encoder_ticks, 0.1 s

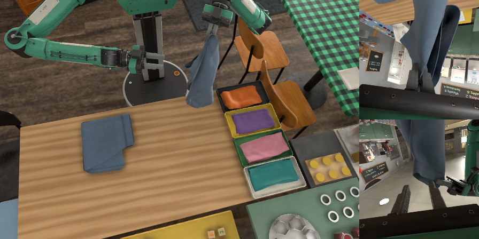R joints 67 57 -79 127 120 -1 -45, 518 -40 479, 35 94 0, -94 35 1, 36. L joints 51 41 -23 138 58 -88 30, 521 153 557, 71 -50 -50, 58 81 0, 5. Torso joints 810. Base. Camera 1132 -151 1293, -39 13 -91, 26 97 3
2808,2691,1150,3490,3409,2040,1540,36,2628,2511,1791,3620,2710,1048,2391,5,810,0,0,2048

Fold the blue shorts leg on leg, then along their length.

2808,2692,1150,3491,3409,2040,1540,36,2629,2511,1792,3621,2708,1048,2392,0,810,0,0,2048
